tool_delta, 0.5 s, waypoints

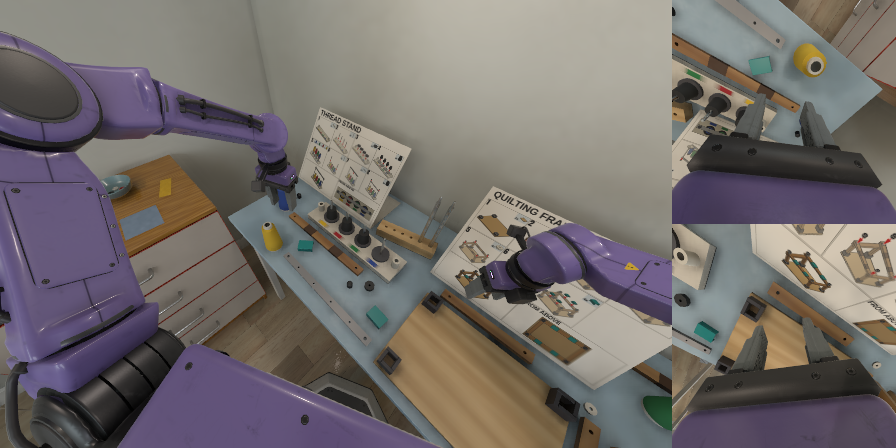R 342 498 214, -4 99 13, 100 4 -3, 51. L -153 460 471, 0 100 0, -91 0 41, 50. Base. Camera 1442, 0 76 64, 100 0 0

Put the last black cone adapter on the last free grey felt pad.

R411602484497497530500 L500500499500500500500 B500500501
